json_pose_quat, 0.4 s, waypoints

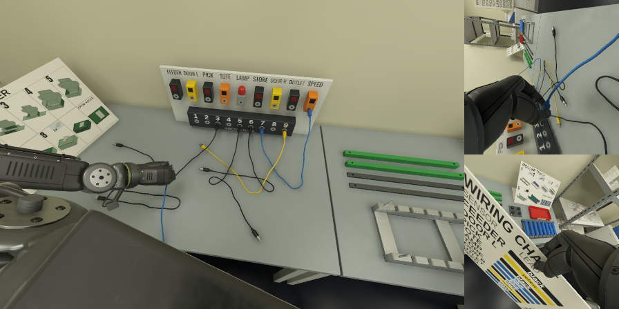R 288 -726 1273, -16 11 -98, 83 -52 -19, 0, tips 12 34 104, 18 44 105, 3 43 104, -11 41 102, -23 41 92. L 333 329 988, 62 19 -76, -29 96 -1, 2, tips 13 -29 104, 13 -50 105, 5 -38 53, -8 -35 47, -18 -35 43. Base. Head 23 54. Camera 118 27 1532, 53 23 -81, 39 -92 0
{"right": {"position": [0.288, -0.726, 1.273], "rotation": [0.086, -0.870, -0.483, 0.044], "gripper": 0.000, "thumb": [0.012, 0.034, 0.104], "index": [0.018, 0.044, 0.105], "middle": [0.003, 0.043, 0.104], "ring": [-0.011, 0.041, 0.102], "little": [-0.023, 0.041, 0.092]}, "left": {"position": [0.333, 0.329, 0.988], "rotation": [0.343, -0.140, 0.928, 0.049], "gripper": 0.002, "thumb": [0.013, -0.029, 0.104], "index": [0.013, -0.050, 0.105], "middle": [0.005, -0.038, 0.053], "ring": [-0.008, -0.035, 0.047], "little": [-0.018, -0.035, 0.043]}, "base": [0.000, 0.000, 0.000], "head": [0.400, 0.951]}

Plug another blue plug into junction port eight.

{"right": {"position": [0.287, -0.726, 1.274], "thumb": [0.013, 0.063, 0.086], "index": [0.015, 0.022, 0.093], "middle": [0.004, 0.037, 0.101], "ring": [-0.010, 0.036, 0.100]}, "left": {"position": [0.374, 0.281, 1.009], "rotation": [0.343, 0.028, 0.939, -0.014], "gripper": 0.000, "thumb": [0.014, -0.041, 0.100], "index": [0.015, -0.039, 0.100], "middle": [0.005, -0.037, 0.053], "ring": [-0.009, -0.036, 0.047]}}
